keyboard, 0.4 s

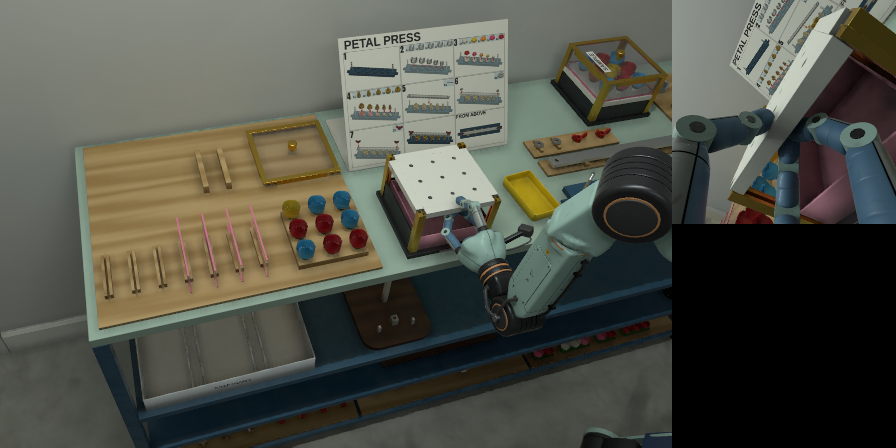R 313 913 854, -31 -6 95, -2 100 6, 8, tips 0 -17 143, 5 8 140, -5 8 141. Base. Camera 1030, 5 75 66, 100 -7 0

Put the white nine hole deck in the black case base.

> d1 f9 k1 z3
